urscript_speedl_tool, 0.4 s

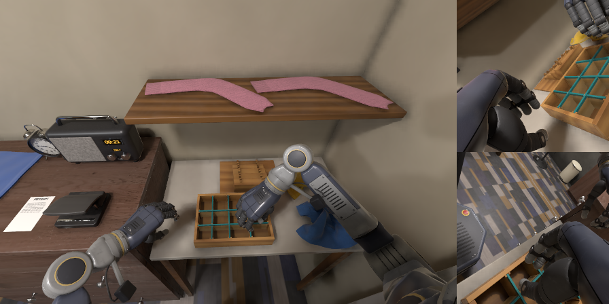R 79 542 253, -1 100 0, -87 -1 -50, 22, tips 15 28 125, 21 65 125, 4 65 126, -12 66 121, -27 68 109. L -170 536 246, 27 88 39, -50 47 -72, 29, tips 15 -25 124, 21 -69 125, 4 -69 125, -12 -70 122, -28 -72 109. Base. Head -3 44. Camera 1473, 0 70 71, 100 0 0

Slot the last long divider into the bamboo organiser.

speedl(in_tool([0.011, 0.002, -0.010, 0.01, -0.01, 0.11]), a=5) # right
rq_move(195) # right
set_thumb([0.000, 0.000, 0.000]) # right
set_index([0.000, 0.000, 0.000]) # right
set_middle([0.000, 0.000, 0.000]) # right
set_ring([0.000, 0.000, 0.000]) # right
set_little([0.000, 0.000, 0.000]) # right
speedl(in_tool([0.000, 0.001, 0.000, 0.00, 0.00, 0.00]), a=5) # left
rq_move(177) # left
set_thumb([0.000, 0.000, 0.000]) # left
set_index([0.000, 0.000, 0.000]) # left
set_middle([0.000, 0.000, 0.000]) # left
set_ring([0.000, 0.000, 0.000]) # left
set_little([0.000, 0.000, 0.000]) # left
set_base([0.000, 0.000, 0.000])
set_head([0.00, 0.00])
